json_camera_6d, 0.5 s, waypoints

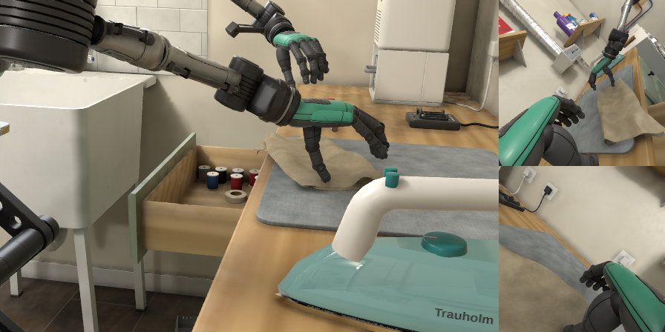R 159 -8 871, 43 83 35, 89 -46 0, 74, tips 16 2 125, 21 91 126, 4 91 125, -12 91 122, -27 92 108. L 107 -172 1153, 23 97 -13, -31 19 93, 62, tips 15 -8 125, 21 -86 125, 4 -85 125, -12 -86 121, -28 -88 109. Camera 471, 3 -95 -31
{"right": {"position": [0.159, -0.008, 0.871], "rotation": [-0.159, -0.307, 0.938, 0.889, -0.458, 0.001], "gripper": 0.074, "thumb": [0.016, 0.002, 0.125], "index": [0.021, 0.091, 0.126], "middle": [0.004, 0.091, 0.125], "ring": [-0.012, 0.091, 0.122], "little": [-0.027, 0.092, 0.108]}, "left": {"position": [0.107, -0.172, 1.153], "rotation": [-0.923, 0.171, -0.346, -0.312, 0.194, 0.930], "gripper": 0.062, "thumb": [0.015, -0.008, 0.125], "index": [0.021, -0.086, 0.125], "middle": [0.004, -0.085, 0.125], "ring": [-0.012, -0.086, 0.121], "little": [-0.028, -0.088, 0.109]}}

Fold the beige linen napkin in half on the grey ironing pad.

{"right": {"position": [0.176, -0.005, 0.869], "rotation": [-0.160, -0.307, 0.938, 0.888, -0.461, 0.001], "gripper": 0.073, "thumb": [0.015, 0.003, 0.125], "index": [0.021, 0.091, 0.126], "middle": [0.004, 0.091, 0.125], "ring": [-0.012, 0.092, 0.122], "little": [-0.028, 0.093, 0.108]}, "left": {"position": [0.107, -0.171, 1.153], "rotation": [-0.923, 0.170, -0.346, -0.313, 0.194, 0.930], "gripper": 0.062, "thumb": [0.015, -0.008, 0.125], "index": [0.021, -0.085, 0.125], "middle": [0.004, -0.084, 0.125], "ring": [-0.012, -0.086, 0.121], "little": [-0.027, -0.088, 0.109]}}
